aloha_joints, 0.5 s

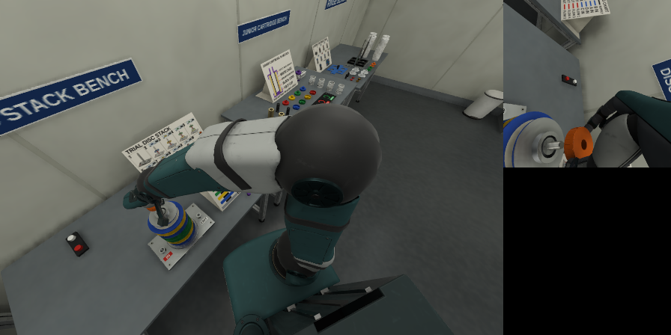R joints -52 3 126 9 -31, 362 376 331, 34 -8 -94, 24 97 1, 26, tips 14 17 124, 15 71 125, 7 45 63. Torso joints 685. Base. Camera 10 147 850, 58 -21 -79, -34 -94 0
[-0.904, 0.053, 2.199, 0.161, -0.543, 0.27, 0.014, 0.017, 0.124, 0.015, 0.071, 0.125, 0.007, 0.045, 0.063, 0.685, 0.000, 0.000, 0.000]

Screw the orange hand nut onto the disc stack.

[-0.908, 0.085, 2.210, 0.125, -0.542, 0.11, 0.015, 0.029, 0.122, 0.017, 0.059, 0.122, 0.007, 0.045, 0.063, 0.685, 0.000, 0.000, 0.000]
